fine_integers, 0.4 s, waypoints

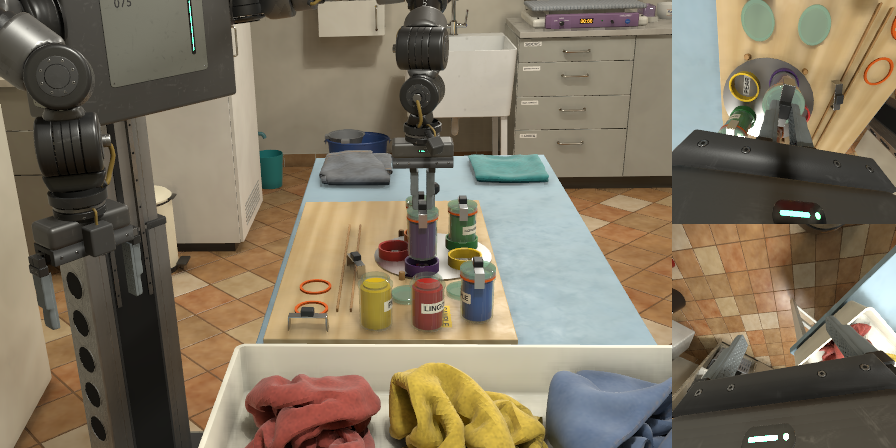R 500 -397 1067, 0 0 -100, 0 100 0, 110. L 506 292 1006, 0 0 -100, -78 -63 0, 15. Base. Camera 1371 -865 1522, -64 68 -36, 74 68 -4
49992,-39701,106731,-9,-31411,2,11000,50624,29187,100632,-28329,13578,-41,1470,0,0,0

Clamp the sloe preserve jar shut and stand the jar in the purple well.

49945,-39697,106745,-9,-31414,2,11000,50391,29279,100183,-28324,13591,-62,666,10,1,-1
